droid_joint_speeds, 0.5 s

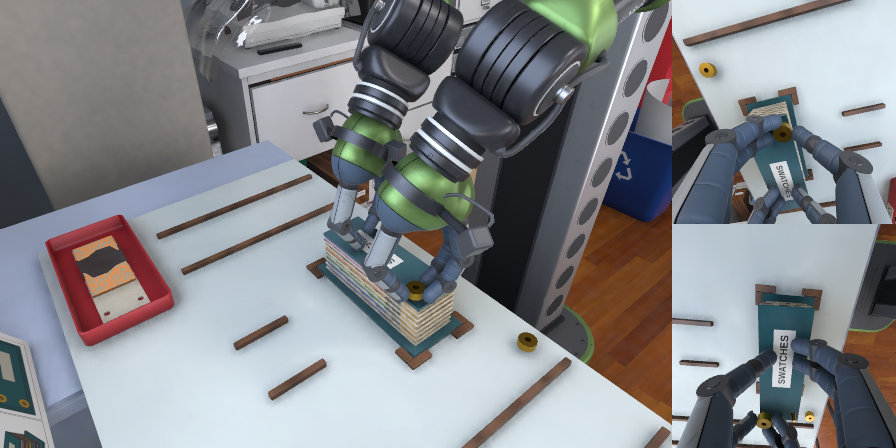R joints -46 15 58 -33 -43 -125, 462 116 94, 0 0 -100, -98 -18 0, 15, tips 0 -16 144, 12 16 146, -12 16 146. L joints 4 -5 83 22 -42 146, 482 222 98, 0 0 -100, 95 -31 0, 14, tips 0 17 144, 12 -11 146, -12 -18 146. Torso joints 815. Base. Camera 749 465 446, -46 -66 -60, -81 59 -3

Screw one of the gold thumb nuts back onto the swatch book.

[0.00, 0.00, 0.00, 0.00, 0.00, 0.00, 0.86, 0.000, 0.000, 0.000, 0.000, 0.000, 0.000, 0.000, 0.000, 0.000, -0.01, 0.00, 0.00, -0.02, 0.00, 0.02, 0.92, 0.000, 0.005, 0.001, 0.000, 0.000, 0.000, 0.000, 0.003, 0.001, 0.000, 0.000, 0.000, 0.000]
